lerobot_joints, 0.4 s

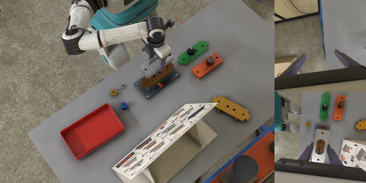R joints 125 38 -103 98 -62 96 -30, 435 -176 1077, 0 0 -100, 100 -4 0, 56. L joints -35 134 26 72 129 -86 4, 494 453 1059, 0 0 -100, 0 -100 0, 128. Torso joints 330. Base. Camera 1082 -727 2562, -36 24 -90, 65 76 -6
{"right_j1.pos": 124.7, "right_j2.pos": 38.4, "right_j3.pos": -102.7, "right_j4.pos": 97.7, "right_j5.pos": -62.0, "right_j6.pos": 96.0, "right_j7.pos": -29.7, "right_grip.pos": 43, "left_j1.pos": -35.1, "left_j2.pos": 134.3, "left_j3.pos": 25.8, "left_j4.pos": 71.8, "left_j5.pos": 128.8, "left_j6.pos": -85.9, "left_j7.pos": 3.8, "left_grip.pos": 100, "t1.pos": 329.8, "forward.pos": 0.0, "left.pos": 0.0, "turn_left.pos": 0.0}

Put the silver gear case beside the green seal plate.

{"right_j1.pos": 126.8, "right_j2.pos": 32.8, "right_j3.pos": -101.3, "right_j4.pos": 98.2, "right_j5.pos": -58.3, "right_j6.pos": 94.9, "right_j7.pos": -23.7, "right_grip.pos": 36, "left_j1.pos": -35.0, "left_j2.pos": 134.2, "left_j3.pos": 25.7, "left_j4.pos": 72.0, "left_j5.pos": 128.7, "left_j6.pos": -85.7, "left_j7.pos": 3.9, "left_grip.pos": 100, "t1.pos": 330.8, "forward.pos": 0.0, "left.pos": 0.0, "turn_left.pos": 0.0}
